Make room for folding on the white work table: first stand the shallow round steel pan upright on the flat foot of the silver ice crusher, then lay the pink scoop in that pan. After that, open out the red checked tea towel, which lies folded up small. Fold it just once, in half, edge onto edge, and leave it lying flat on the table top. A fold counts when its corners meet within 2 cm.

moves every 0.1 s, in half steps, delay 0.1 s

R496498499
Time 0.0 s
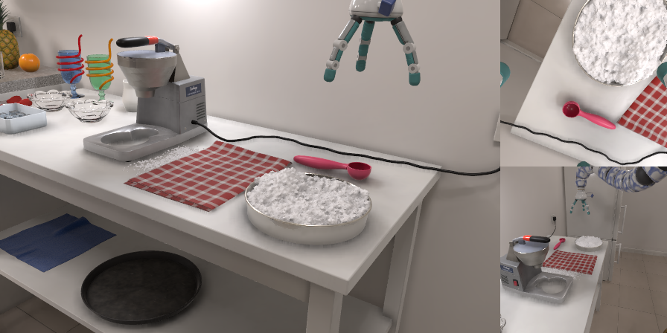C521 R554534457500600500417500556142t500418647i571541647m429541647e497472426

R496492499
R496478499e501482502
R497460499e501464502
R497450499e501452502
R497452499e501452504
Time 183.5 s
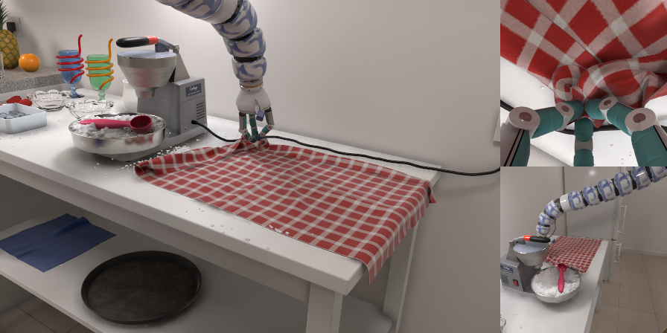C521 R508595551512595527405502532011t500485644i511506644m489506644e469499479

Rt500487502
Rt500496501i505503501m495503501
Rt500500501
Rt500502499i497499499m503498499
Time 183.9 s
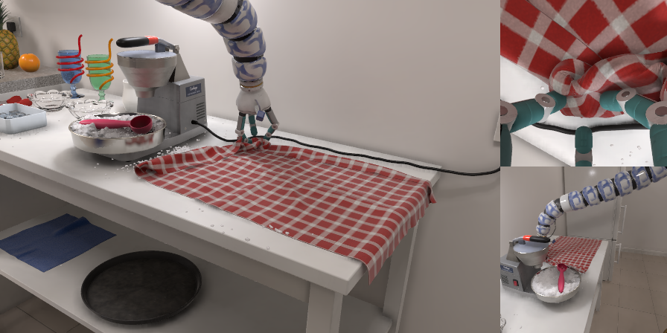C521 R508595551512595527405502532038t500473647i523513646m477513646e469499479

Rt500508497i491495497m510494496
Rt500511496i487493495m514492494
Rt500507498i491495497m509495497
Rt500494502i507504503m492505503
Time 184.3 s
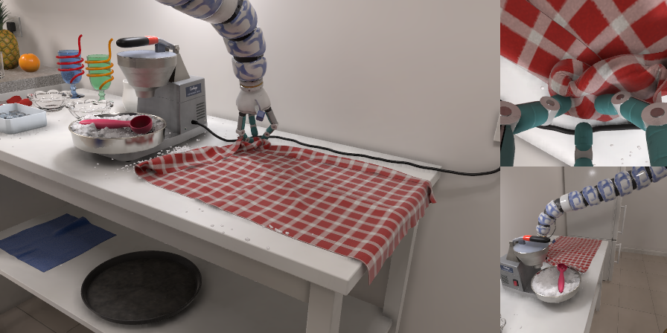C521 R508595551512595527405502532016t500482643i513508643m488507642e469499479

Rt500491503
hold
R495488498t500489501i511506501m489506501
R494470496500504500500m491505501
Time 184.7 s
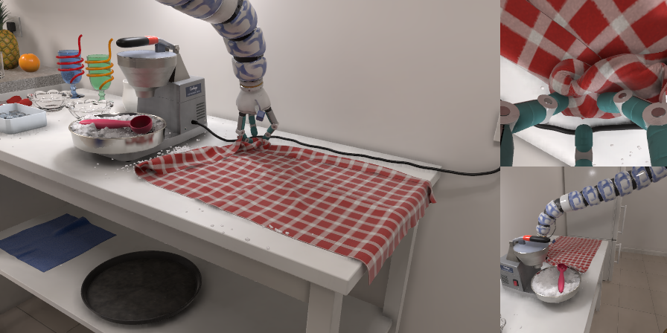C521 R508595551512595527405502532039t500472646i523513646m477514646e468499479

R490448491501508502500e469496490
R488432483499514504500i503502500e452496491
R484426478500518506500e445492494
R483430468496524508500e442486499
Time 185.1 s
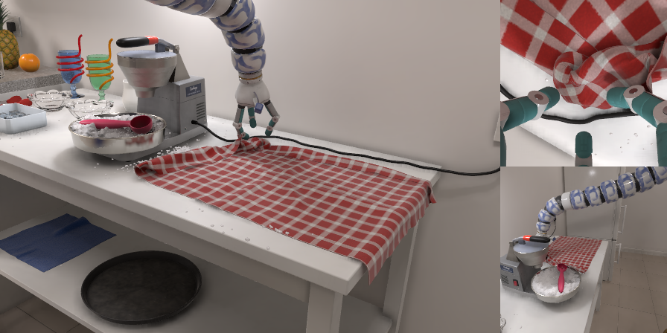C521 R507587549512596527407501537053t500466646i529517646m470517647e461498478

R479442457494530508500e436488505
R473454446491534511500
R471460440489538512500
R467468435488540515500
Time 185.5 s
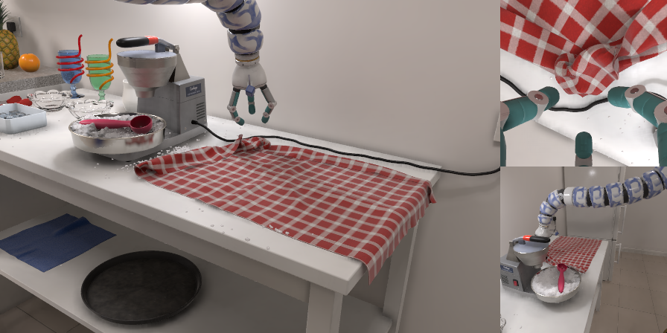C521 R504577541510597522416497554053t500465646i530517646m470517647e450497479

R466470433486540515500
R469474435486540513500
R469476441487536513500
R475478453489530510500
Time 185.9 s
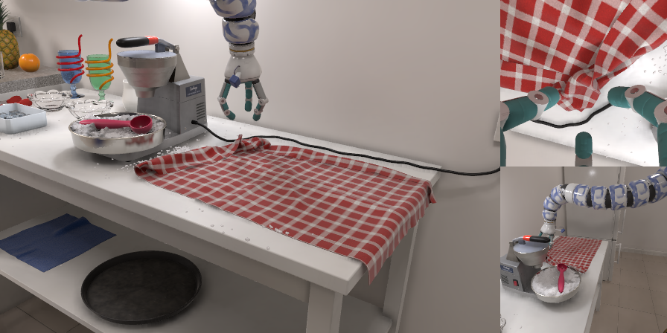C521 R500573531507599515428494569053t500465646i530517646m470517647e441495481

R481482464490522508500
R487488481
Re497520510
R493498498498502501500
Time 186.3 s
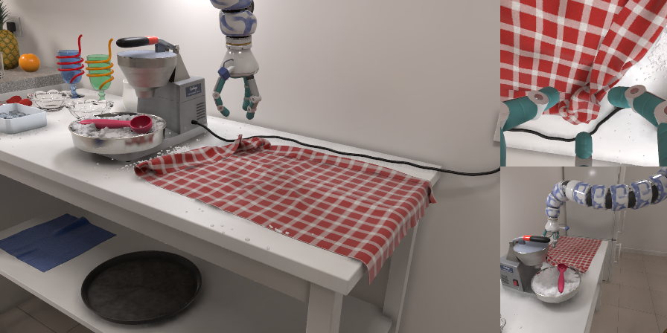C521 R497570526505599510437495578053t500465646i530517646m470517647e438495482

hold
hold
hold
hold
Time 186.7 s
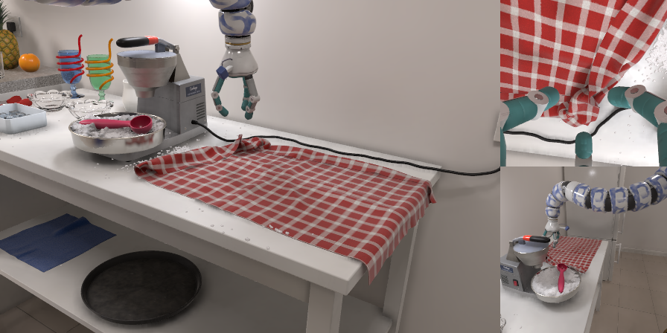C521 R497571525504599510438495578053t500465646i530517646m470517647e438497482

R485500486498500501500
R469502471
R447508451496498501500
R432510437496498501500e417532493
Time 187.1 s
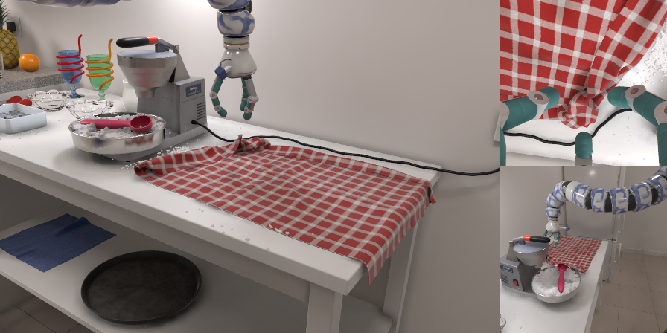C521 R494571523504599510438495578053t500465646i530517646m470517647e433498482

R418516423492496503500
R411516414
R408516411492496501500
R405520408491496503500
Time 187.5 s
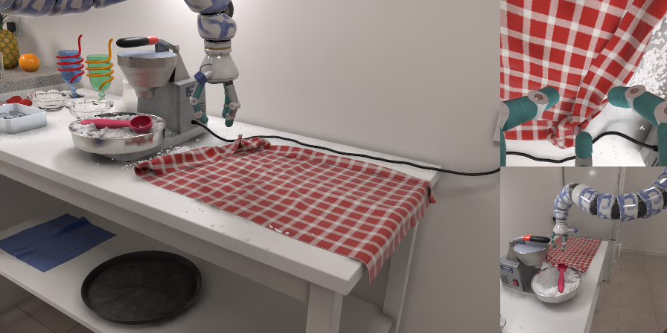C521 R480573509503600508436496577053t500465646i530517646m470517647e416503479

R403520411491496503500e405516471
R406518412491496503500e409512468
R409520415491496503500e412512467
R420516422491498503500e423512467
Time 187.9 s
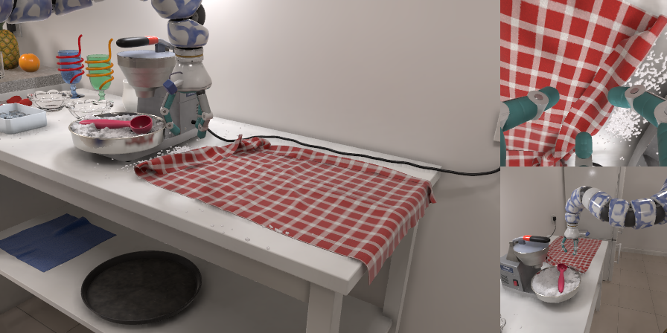C521 R467576497502600505435497576053t500465646i530517646m470517647e401506474

R433514436492498503500
R447510451
R466506469494498502500
hold
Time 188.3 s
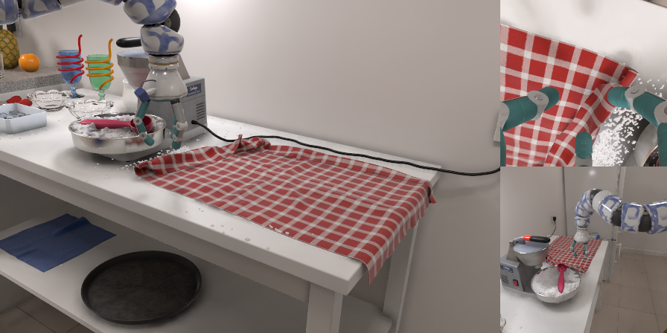C521 R457578486500600502434499575053t500465646i530517646m470517647e392507470

hold
R497498499
hold
hold
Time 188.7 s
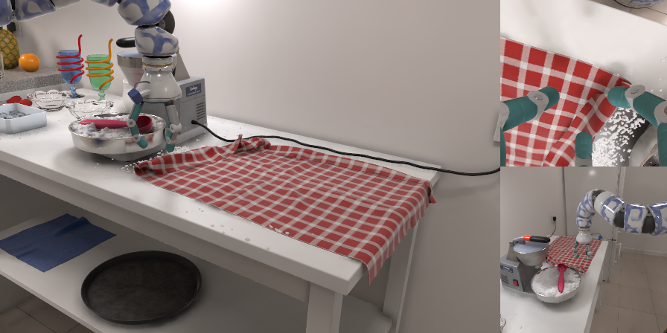C521 R456579485500600500434500575053t500465646i530517646m470517647e392508470

hold
hold
hold
hold
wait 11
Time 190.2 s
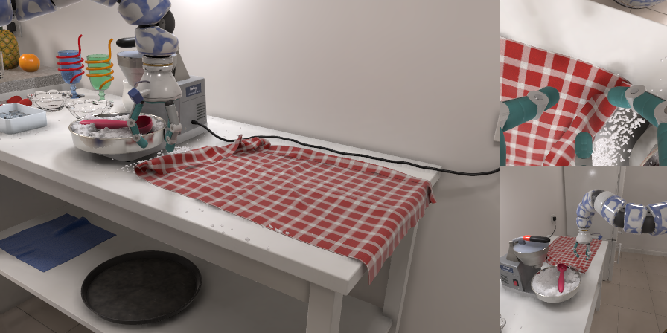C521 R456579485500600500434500575053t500465646i530517646m470517647e392508470

hold
hold
hold
hold
hold
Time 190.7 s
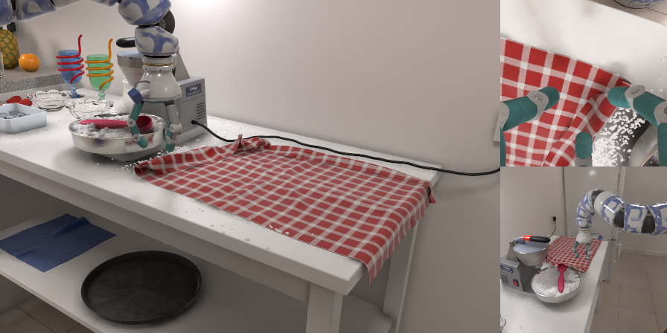C521 R456579485500600500434500575053t500465646i530517646m470517647e392508470

R516502490502502499500t500493500i506504500m494503500
R536506481502506499500t500483500i515509500m485509500
R565512467500510500500t500484500i514508500m486508500
R585516458500512500500e580516491
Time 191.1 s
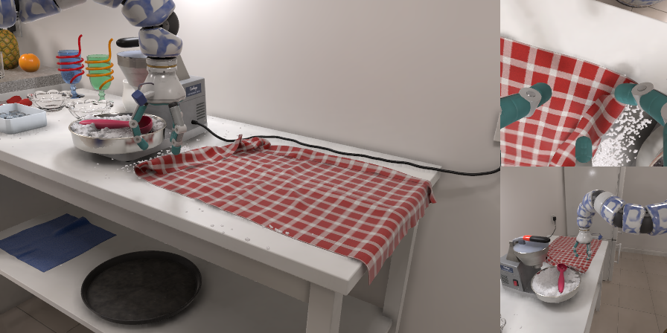C521 R463580482500600500436500577084t500450647i543525647m457525647e396509469

R601520448499514498500e596518490
R609522443499516498500
R613524442499516498500
R614522439502516499500
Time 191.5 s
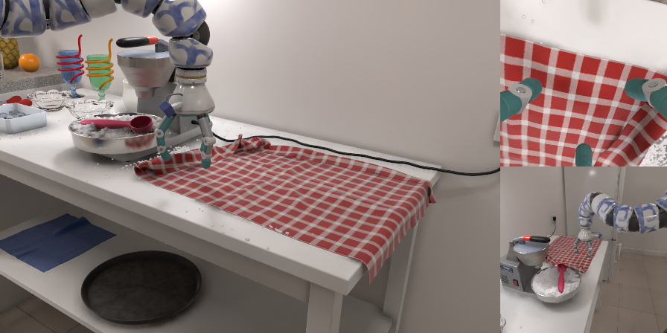C521 R481584473500600500443500582088t500448647i545526647m455526647e413512467

R613522442502516499500e613518467
R613524440502516499500e612514463
R609520443501516497500e608510463
R601520448501514497500
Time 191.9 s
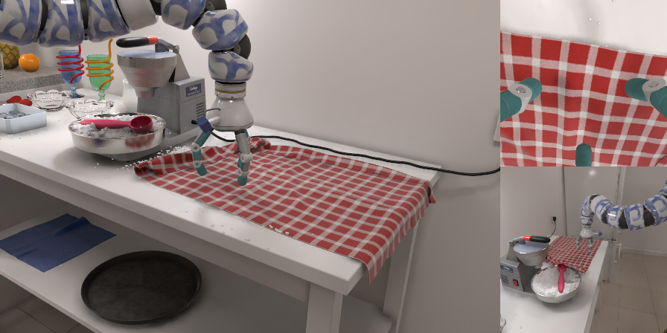C521 R500588464500600500451500587088t500448647i545526647m455526647e432515461

R582520457501512497500
R560522466502510499500
R535528479
R518532490
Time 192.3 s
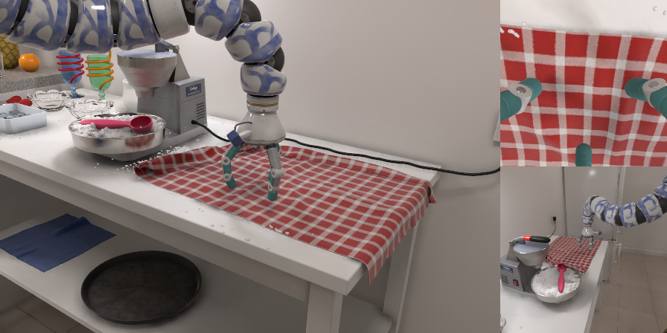C521 R510592459500600500455500589088t500448647i545526647m455526647e444517456

R507534495
R499534498499500498500
R497526499
hold
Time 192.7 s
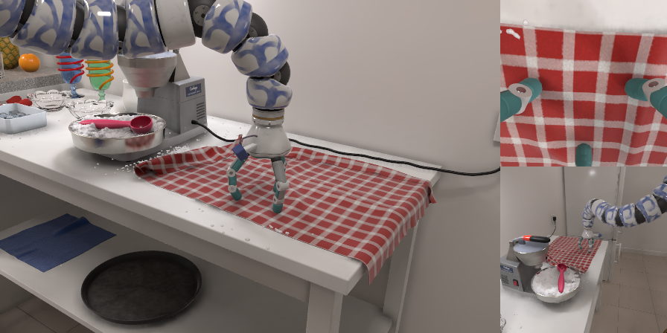C521 R511598459500600500455500589088t500448647i545526647m455526647e445520454

hold
hold
R486500484
R473500465
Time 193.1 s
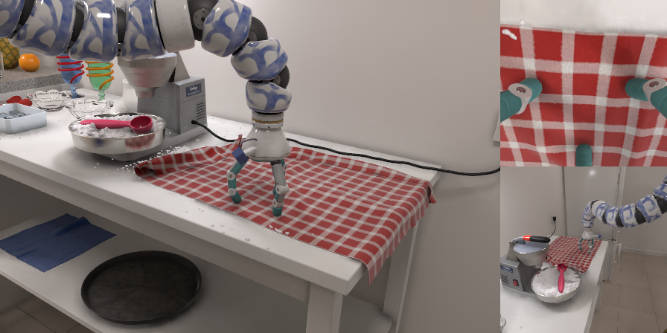C521 R511598458500600500455500590088t500448647i545526646m455526647e445520453

R461500448e464512487
R456500439e459512485
R458500440i502499501e463510485
R465500447
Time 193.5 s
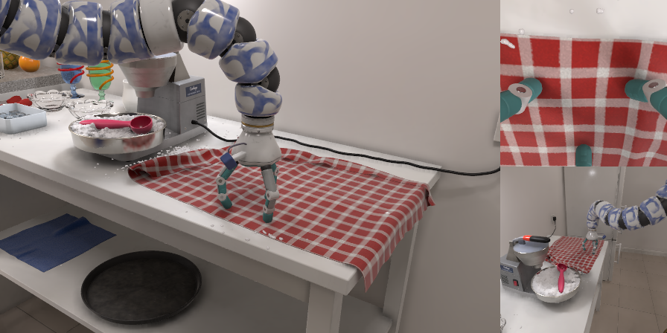C521 R504598449500600501456499590088t500448647i544526647m455526647e438522451

R475500464
hold
hold
Ri503499500
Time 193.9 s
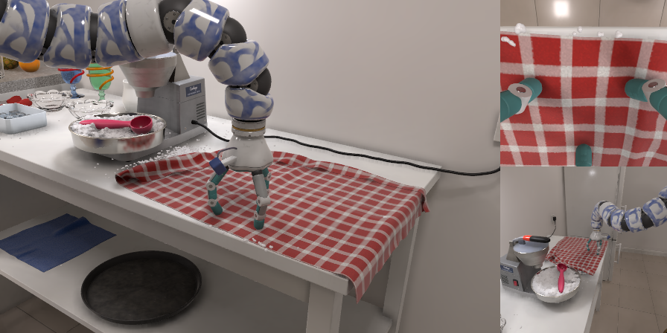C521 R502598445500600501456499590088t500448647i544526647m455526647e436523450

hold
hold
R494480500499504498500
R487460505499510498500e491472524
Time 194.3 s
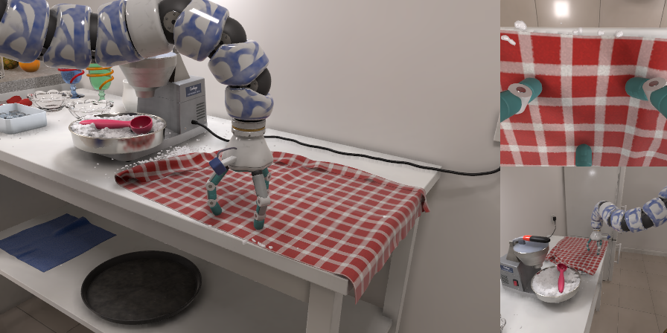C521 R502597445500600500456500590089t500448647i546525647m455526647e436523450

R474438515500516500500i501500500
R454430526500520500500i499501500
R430442543500524500500
R407462555498526501500e411466550
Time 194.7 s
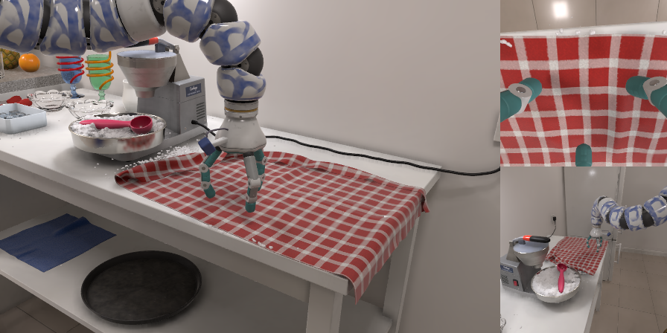C521 R494587450501600501467500594089t500448647i546526647m455526647e430516456

R392480567499526503500i499500500e397466551
R386486569498526501500e392464548
R384488570501526502500e388464539
R382492568498524501500e387464535
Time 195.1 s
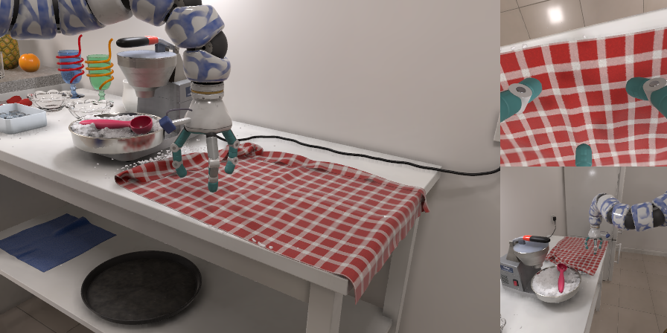C521 R479585460501600500480500598089t500448647i546526647m455526647e412510464

R382492568500524500500e390460530
R386492569500524500500
R391492565501524502500e401478509
R402492559500522500500e411502495
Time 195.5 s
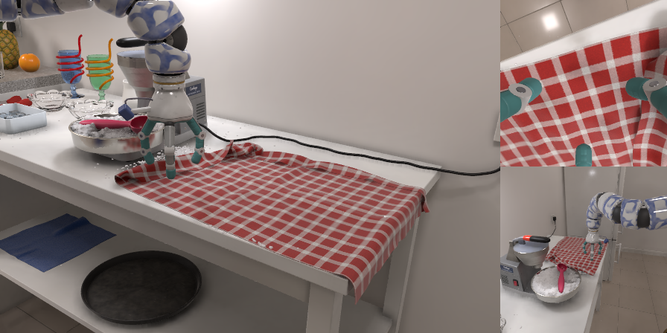C521 R458584472501600500495500600089t500448647i545526647m455526647e394504467

R418492550500518500500e426520483
R437494537500514500500e447524482
R459496523e469520485
hold
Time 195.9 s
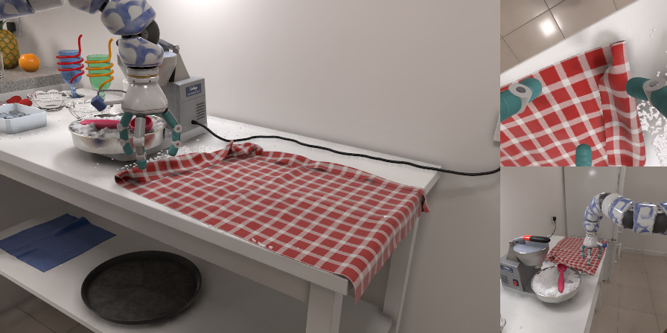C521 R449583478501600500502500600089t500448647i545526647m455526647e384507465

hold
hold
hold
hold
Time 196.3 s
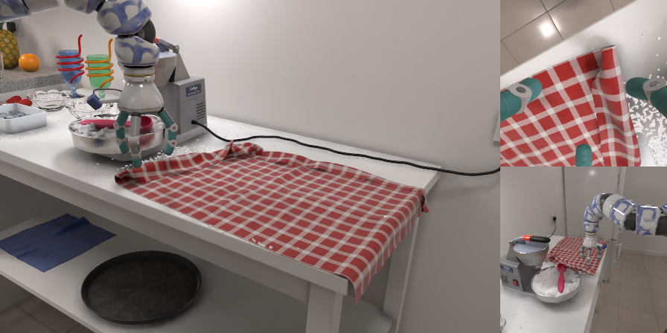C521 R448583478500600500503500600089t500448647i545526647m455526647e383508464

hold
R500500500
hold
hold
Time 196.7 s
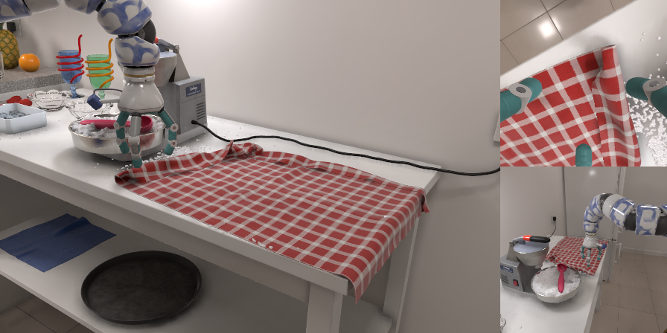C521 R448583478500600500503500600089t500448647i545526647m455526647e383508464

hold
hold
hold
hold
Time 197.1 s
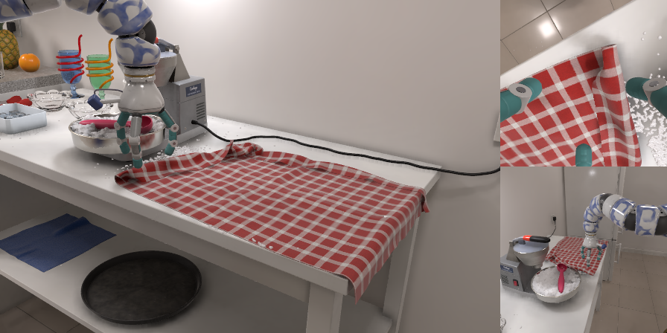C521 R448583478500600500503500600089t500448647i545526647m455526647e384508464

hold
hold
hold
hold
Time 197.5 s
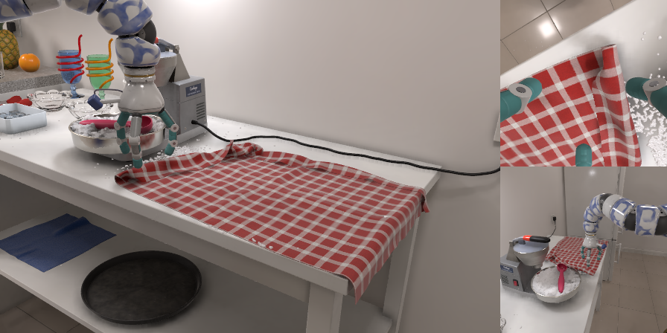C521 R448583478500600500503500600089t500448647i545526647m455526647e384508464

hold
hold
hold
hold
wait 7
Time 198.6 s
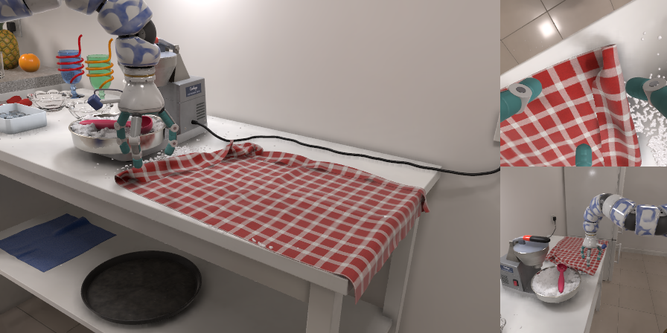C521 R448583478500600500503500600089t500448647i545526647m455526647e384508464

hold
hold
hold
hold
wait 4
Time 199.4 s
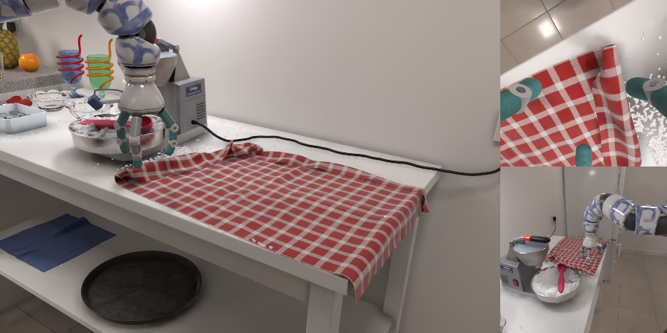C521 R448583478500600500503500600089t500448647i545526647m455526647e384508464

hold
R502506506500496500500t500512500i490494500m510494500
R508516510500492500500
R511522513500488500500t500512500i490494500m510494500
